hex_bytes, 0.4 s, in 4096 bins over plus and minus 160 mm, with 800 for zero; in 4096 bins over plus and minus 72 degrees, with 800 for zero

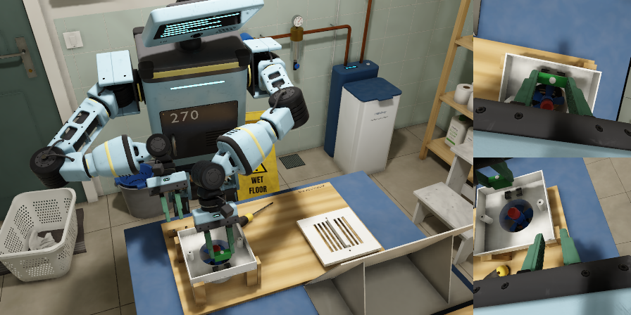R -206 830 868, 21 71 -67, -96 0 -30, 25. L -68 838 745, 13 91 -39, -96 1 -28, 43. Base. Camera 988, -2 59 81, 100 3 0

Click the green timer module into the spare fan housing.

801807802800800800C5382084480B80C7F77E4B31800800800
